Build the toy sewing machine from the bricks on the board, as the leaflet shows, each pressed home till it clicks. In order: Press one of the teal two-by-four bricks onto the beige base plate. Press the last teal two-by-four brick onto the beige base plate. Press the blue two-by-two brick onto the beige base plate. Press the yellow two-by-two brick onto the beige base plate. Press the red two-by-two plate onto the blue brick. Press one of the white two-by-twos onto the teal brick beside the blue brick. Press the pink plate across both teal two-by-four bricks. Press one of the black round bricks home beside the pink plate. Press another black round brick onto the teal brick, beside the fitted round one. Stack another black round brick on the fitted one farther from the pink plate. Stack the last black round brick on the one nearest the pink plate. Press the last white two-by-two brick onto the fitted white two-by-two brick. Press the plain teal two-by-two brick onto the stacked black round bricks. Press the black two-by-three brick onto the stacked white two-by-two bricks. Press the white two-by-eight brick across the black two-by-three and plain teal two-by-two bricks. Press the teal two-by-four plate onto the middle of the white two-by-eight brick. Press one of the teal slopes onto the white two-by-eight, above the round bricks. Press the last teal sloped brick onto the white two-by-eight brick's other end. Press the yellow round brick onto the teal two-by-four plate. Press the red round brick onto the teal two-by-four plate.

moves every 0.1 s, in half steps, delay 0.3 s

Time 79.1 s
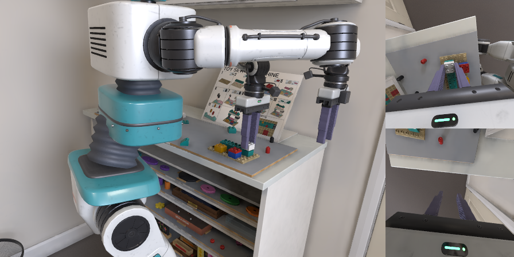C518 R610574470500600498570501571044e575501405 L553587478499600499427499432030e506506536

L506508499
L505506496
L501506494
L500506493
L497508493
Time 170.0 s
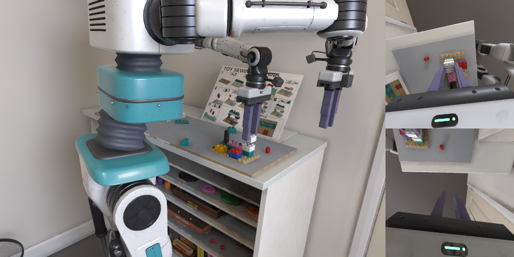C518 R608562468499600498576502565026e575487403 L553580478499600499429499429031e506499535

hold
R500496500 L500498500
L501500503500502500500
L501504503
L499506502
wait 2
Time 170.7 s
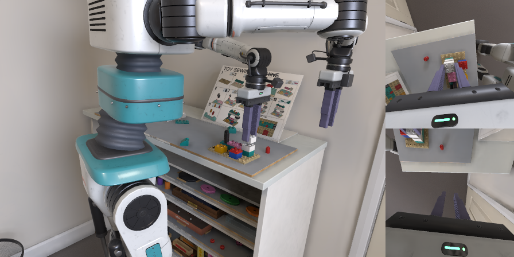C518 R608561468499600498576502565026e575487403 L553580478499600499429499430031e505499535

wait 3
L500504500
hold
L500502500
hold
hold
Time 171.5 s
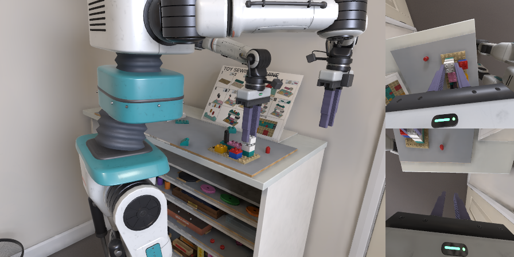C518 R608561468499600498576502565026e575487403 L553581478499600499429499430031e505500535

hold
L500502500
hold
L500502500
L500504500
L498504499
hold
L498504499
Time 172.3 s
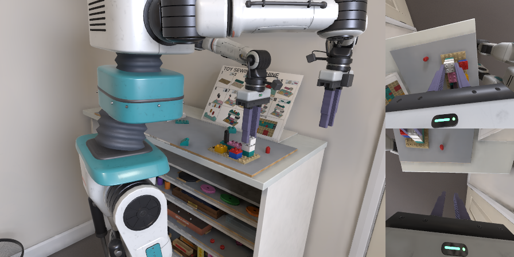C518 R608561468499600498576502565026e575487403 L553582478499600499429499430031e505500535

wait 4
L500504500
L500510500
L500514500
L500516500
hold
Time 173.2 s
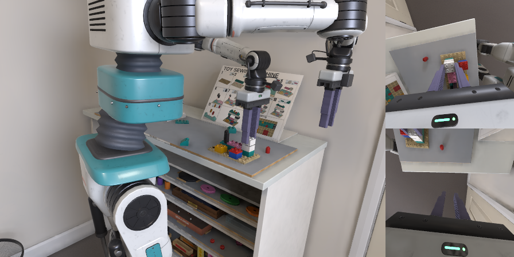C518 R608561468499600498576502565026e575487403 L553582478499600499429499430030e505500535

L500514500
L500516500
hold
L500518500
hold
hold
L500500500
L498500499
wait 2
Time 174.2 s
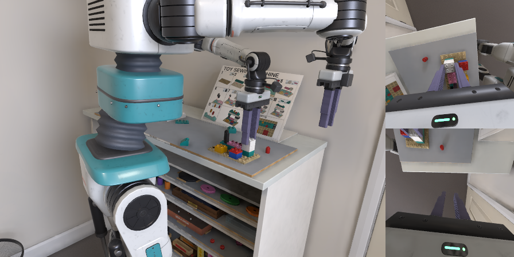C518 R608561468499600498576502565026e575487403 L553583478499600500429499430030e505501535

hold
R500500500
L500500500500500500517
hold
hold
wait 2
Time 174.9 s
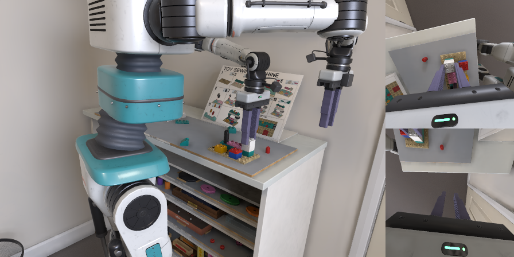C518 R608561468499600498576502565026e575487403 L552583478499600499429499430030e505501535

hold
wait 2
L501492498
L501484498
L500472504
L499466513500502500500
